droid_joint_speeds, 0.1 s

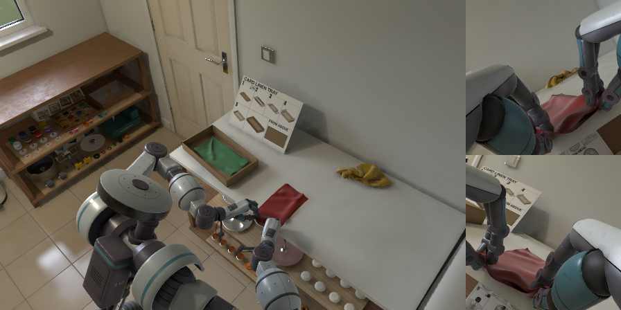R joints 79 74 -71 138 -11 -41 90, 638 -177 825, 53 30 -79, 77 22 60, 0, tips 21 47 154, 31 63 155, 6 62 156. L joints 106 36 -100 135 -11 -82 98, 631 -68 821, 55 -26 -79, -78 17 -60, 0, tips 22 -50 152, 30 -68 154, 6 -67 153. Torso joints 307. Base. Camera -128 -816 2293, 47 53 -71, 71 -70 -6

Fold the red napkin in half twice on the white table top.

[0.19, 0.03, 0.00, 0.00, 0.44, 0.00, -0.24, 1.00, 0.000, 0.000, 0.000, 0.000, 0.000, 0.000, 0.000, 0.000, 0.000, 0.11, 0.00, 0.13, -0.01, 0.37, 0.03, -0.10, 1.00, 0.000, 0.000, 0.000, 0.000, 0.000, 0.000, 0.000, 0.000, 0.000, 0.000, 0.000, 0.000, 0.00]
